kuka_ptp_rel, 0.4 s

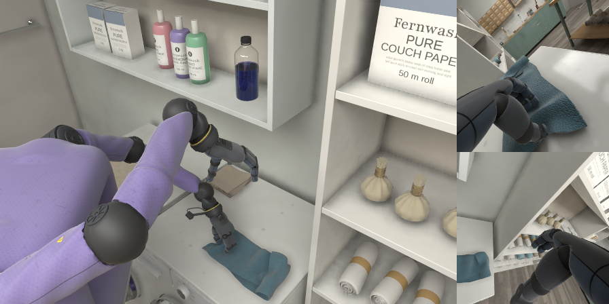R joints 119 -1 -91 76 -99 87 -103, 490 73 510, 0 0 -100, 100 0 0, 83, tips 17 -11 104, 26 92 107, 7 92 107. L joints 33 52 -62 81 88 -31 -42, 449 303 20, 2 -4 -100, -65 75 -4, 34, tips 17 -13 105, 26 -63 106, 7 -63 106. Torso joints 498. Camera 478 -628 1062, 1 82 -57, 100 -4 -5

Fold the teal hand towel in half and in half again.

R: PTP_REL {A1 0.02, A2 0.01, A3 0.01, A4 0.05, A5 0.00, A6 0.01, A7 0.03}
L: PTP_REL {A1 0.38, A2 -0.54, A3 -0.17, A4 -0.19, A5 -0.72, A6 -0.13, A7 0.76}
L: GRIP(28.1)
L: SET_thumb({thumb_x -0.1, thumb_y 3.6, thumb_z 0.0})
L: SET_index({index_x 0.0, index_y 5.3, index_z 0.0})
L: SET_middle({middle_x 0.0, middle_y 5.3, middle_z 0.0})
